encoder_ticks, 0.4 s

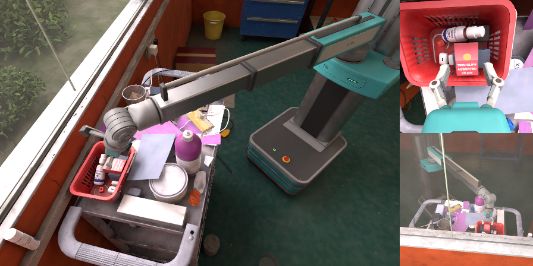R joints 7 266 287 -15 -73 -137, 1126 -175 885, 25 -27 -93, -74 -67 -1, 54. Torso joints 567. Camera 1161 299 1505, -41 -48 -77, -78 62 2
2125,266,287,1882,1212,492,54,567

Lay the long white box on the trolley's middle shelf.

2125,266,287,1882,1212,492,54,569
